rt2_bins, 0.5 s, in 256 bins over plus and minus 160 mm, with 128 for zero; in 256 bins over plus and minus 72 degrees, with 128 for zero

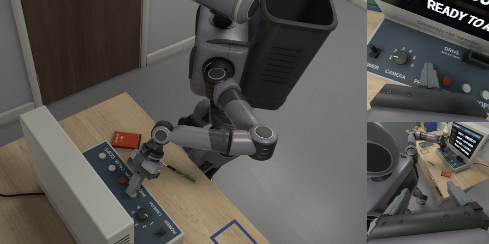R 317 -41 405, -34 75 -57, 87 48 10, 94. L 272 629 93, 33 50 -80, 82 -57 -1, 0. Camera 154 1294 1153, -1 -68 -74, -99 -11 11

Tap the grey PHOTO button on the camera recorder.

0 128 128 128 128 128 128 0 129 128 116 129 129 128 255
